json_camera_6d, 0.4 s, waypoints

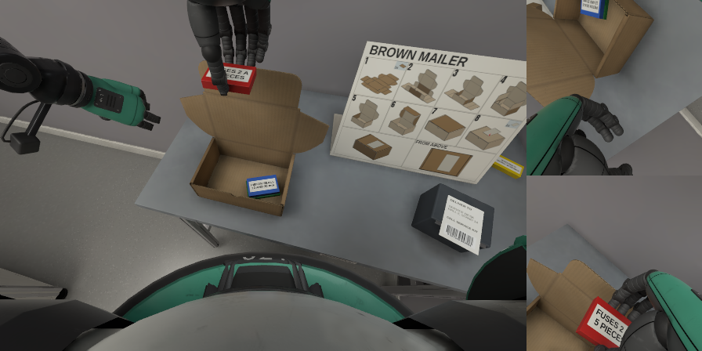R -50 -151 287, 0 50 87, 15 -86 49, 43, tips 16 16 124, 21 74 125, 4 74 125, -13 74 122, -27 71 109. L -307 -138 472, -33 -16 93, -91 -21 -36, 34, tips 15 -22 124, 24 -71 125, 6 -72 125, -10 -40 66, -22 -40 59. Base. Head 0 57. Camera 514, 0 -50 -87
{"right": {"position": [-0.050, -0.151, 0.287], "rotation": [-0.989, -0.131, 0.073, 0.150, -0.858, 0.491], "gripper": 0.043, "thumb": [0.016, 0.016, 0.124], "index": [0.021, 0.074, 0.125], "middle": [0.004, 0.074, 0.125], "ring": [-0.013, 0.074, 0.122], "little": [-0.027, 0.071, 0.109]}, "left": {"position": [-0.307, -0.138, 0.472], "rotation": [-0.257, 0.964, 0.074, -0.909, -0.215, -0.357], "gripper": 0.034, "thumb": [0.015, -0.022, 0.124], "index": [0.024, -0.071, 0.125], "middle": [0.006, -0.072, 0.125], "ring": [-0.010, -0.040, 0.066], "little": [-0.022, -0.040, 0.059]}, "base": [0.000, 0.000, 0.000], "head": [0.001, 0.999]}

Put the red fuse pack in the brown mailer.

{"right": {"position": [-0.095, -0.111, 0.353], "rotation": [-1.000, 0.021, -0.021, -0.028, -0.870, 0.492], "gripper": 0.028, "thumb": [0.016, 0.031, 0.122], "index": [0.022, 0.067, 0.125], "middle": [0.004, 0.069, 0.124], "ring": [-0.013, 0.072, 0.122], "little": [-0.027, 0.070, 0.109]}, "left": {"position": [-0.306, -0.138, 0.472], "rotation": [-0.257, 0.964, 0.074, -0.909, -0.215, -0.356], "gripper": 0.034, "thumb": [0.015, -0.022, 0.124], "index": [0.024, -0.071, 0.125], "middle": [0.006, -0.072, 0.126], "ring": [-0.010, -0.040, 0.066], "little": [-0.021, -0.040, 0.059]}, "base": [0.000, 0.000, 0.000], "head": [0.001, 0.998]}
